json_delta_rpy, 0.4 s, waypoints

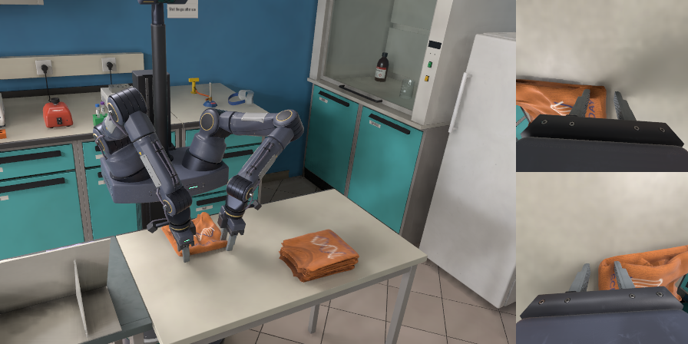R 461 -75 18, -14 12 -98, -99 -2 14, 44. L 458 80 18, -13 -12 -98, 99 -2 -13, 45. Base. Camera 1613 -455 898, -79 44 -43, 46 89 6

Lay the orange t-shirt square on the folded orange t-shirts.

{"right": {"position": {"x": -2.1, "y": 0.3, "z": 0.3}, "grip": 0.28}, "left": {"position": {"x": -2.9, "y": 0.3, "z": -0.8}, "rotation": {"roll": 0.0, "pitch": -0.1, "yaw": 0.0}, "grip": 0.29}}
